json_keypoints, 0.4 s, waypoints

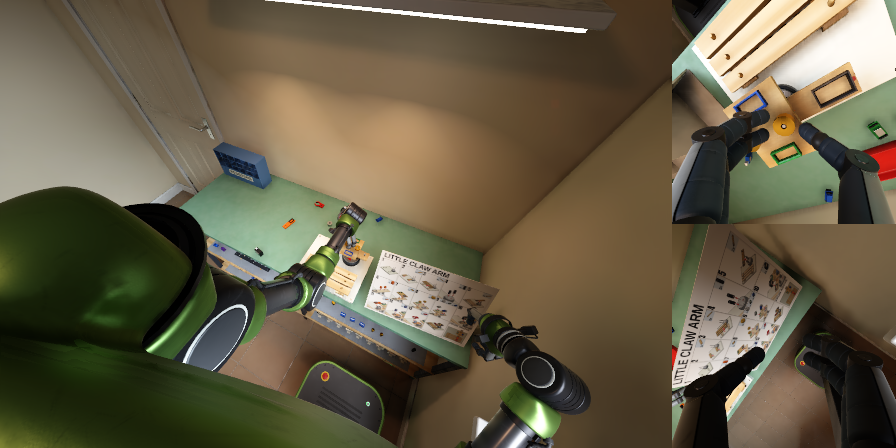R 400 -241 1151, 26 -1 -97, -75 -63 -19, 41, tips 0 -30 145, 12 28 147, -12 29 147. L 628 253 949, -10 -12 -99, 61 78 -16, 31, tips 0 25 145, 12 -24 147, -12 -23 146. Base. Camera 99 35 1824, 54 28 -79, 46 -89 0
{"right": {"points": [369.2, -239.6, 1266.8, 423.3, -221.9, 1156.8, 377.1, -260.6, 1145.0], "thumb": [0.0, -29.9, 145.1], "index": [11.5, 28.5, 146.6], "middle": [-11.5, 28.8, 146.9]}, "left": {"points": [639.5, 267.7, 1067.8, 643.2, 273.2, 945.2, 611.9, 233.1, 953.3], "thumb": [0.0, 24.9, 144.8], "index": [11.5, -23.9, 146.9], "middle": [-11.5, -23.3, 146.3]}, "base": [0.0, 0.0, 0.000]}

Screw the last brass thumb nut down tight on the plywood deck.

{"right": {"points": [369.0, -239.5, 1266.9, 423.2, -221.9, 1156.9, 376.7, -260.8, 1145.1], "thumb": [0.0, -29.2, 145.1], "index": [11.5, 28.6, 146.5], "middle": [-11.5, 29.5, 146.8]}, "left": {"points": [641.0, 256.2, 1082.1, 653.8, 260.8, 959.9, 604.0, 244.1, 965.5], "thumb": [0.0, 25.6, 145.8], "index": [11.5, -24.4, 147.0], "middle": [-11.5, -24.6, 147.1]}, "base": [0.1, 0.0, 0.000]}
